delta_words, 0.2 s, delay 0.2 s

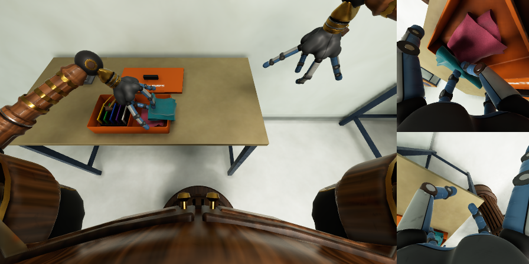R 432 442 524, 0 100 0, -26 0 -97, 48, tips 0 -33 179, 146 0 158, 0 34 179, -146 0 157. L -238 584 462, 51 86 0, -86 51 0, 0, tips 0 6 179, 115 0 177, 0 -13 180, -124 0 174. Base. Head 0 61. Camera 1530, 0 88 48, 100 0 0

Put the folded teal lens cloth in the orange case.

R right 0 open 1t500500500i501500500m500500500r499500500 L left 44 down 17 tipright 8t500466473i501500500m500547460r495500496 B500500500
